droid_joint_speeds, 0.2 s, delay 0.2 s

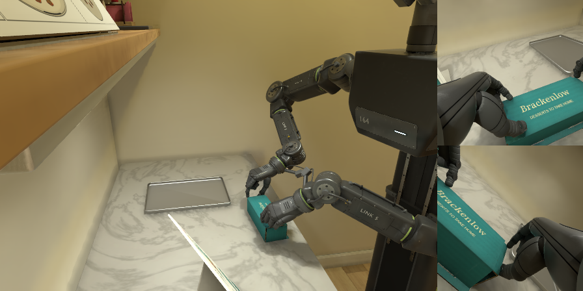R joints 31 68 -91 131 -29 -67 103, 377 -233 872, 35 -1 -94, 94 -1 35, 18, tips 11 18 104, 13 60 105, 5 37 62, -8 34 55, -17 33 50. L joints 3 9 -44 114 2 -64 54, 391 -78 883, -4 -51 -86, -100 8 0, 26, tips 14 -12 105, 13 -66 106, 5 -37 62, -8 -33 56, -18 -33 50. Torso joints 803. Base. Camera 768 563 1408, -30 -88 -37, -94 33 -2

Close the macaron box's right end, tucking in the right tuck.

[0.10, 0.04, 0.04, -0.01, 0.41, 0.11, -0.09, 1.00, 0.011, 0.122, -0.047, 0.021, -0.124, -0.050, 0.000, -0.001, -0.012, 0.000, 0.000, -0.007, -0.001, 0.000, -0.010, 0.00, 0.00, 0.00, 0.00, 0.00, 0.00, 0.00, 0.86, 0.000, 0.000, 0.000, 0.000, 0.000, 0.000, 0.000, 0.000, 0.000, 0.000, 0.000, 0.000, 0.000, 0.000, 0.000, -0.001, 0.000, 0.000, 0.00]
